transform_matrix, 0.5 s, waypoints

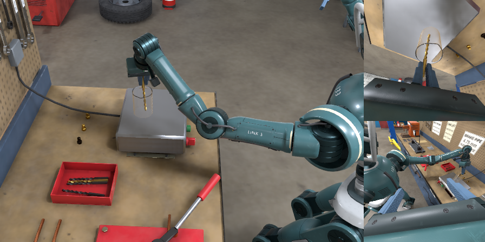R 382 -101 474, -24 85 -46, 87 40 28, 110. L 653 373 214, 38 -22 -90, 50 86 0, 9. Camera -229 1051 980, 54 -54 -65, -68 -73 3
right matrix: -0.428 0.871 -0.242 0.382 0.334 0.401 0.853 -0.101 0.840 0.284 -0.462 0.474; gripper: 0.110
left matrix: -0.777 0.505 0.377 0.653 0.455 0.863 -0.217 0.373 -0.435 0.003 -0.901 0.214; gripper: 0.009

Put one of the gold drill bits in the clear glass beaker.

right matrix: -0.428 0.871 -0.242 0.382 0.334 0.401 0.853 -0.101 0.840 0.285 -0.462 0.474
left matrix: -0.782 0.504 0.366 0.651 0.457 0.864 -0.211 0.374 -0.423 0.002 -0.906 0.197; gripper: 0.024
